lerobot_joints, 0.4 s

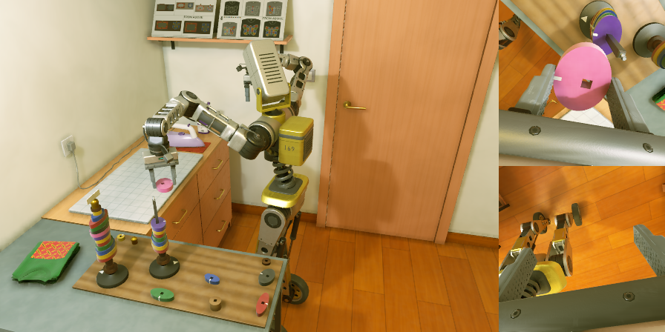R joints 1 118 36 120 -47 103 -136, 273 -297 1256, 0 0 -100, 0 -100 0, 110. L joints 123 8 80 95 57 92 26, 229 563 1207, 0 0 -100, 74 68 0, 58. Torso joints 481. Base. Camera -535 1504 1894, 37 -80 -47, -91 -41 -2
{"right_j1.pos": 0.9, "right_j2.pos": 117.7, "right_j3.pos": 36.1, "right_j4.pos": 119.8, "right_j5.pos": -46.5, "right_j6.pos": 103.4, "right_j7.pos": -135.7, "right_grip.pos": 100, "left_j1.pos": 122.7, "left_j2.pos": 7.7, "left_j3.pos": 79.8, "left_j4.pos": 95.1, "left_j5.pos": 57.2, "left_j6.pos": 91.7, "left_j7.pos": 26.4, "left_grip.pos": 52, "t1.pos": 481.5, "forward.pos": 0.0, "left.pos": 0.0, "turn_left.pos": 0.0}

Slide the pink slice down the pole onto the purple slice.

{"right_j1.pos": 0.9, "right_j2.pos": 117.7, "right_j3.pos": 36.1, "right_j4.pos": 119.8, "right_j5.pos": -46.5, "right_j6.pos": 103.4, "right_j7.pos": -135.7, "right_grip.pos": 100, "left_j1.pos": 122.4, "left_j2.pos": 11.6, "left_j3.pos": 80.4, "left_j4.pos": 89.6, "left_j5.pos": 58.2, "left_j6.pos": 92.1, "left_j7.pos": 28.6, "left_grip.pos": 51, "t1.pos": 481.5, "forward.pos": 0.0, "left.pos": 0.0, "turn_left.pos": 0.0}
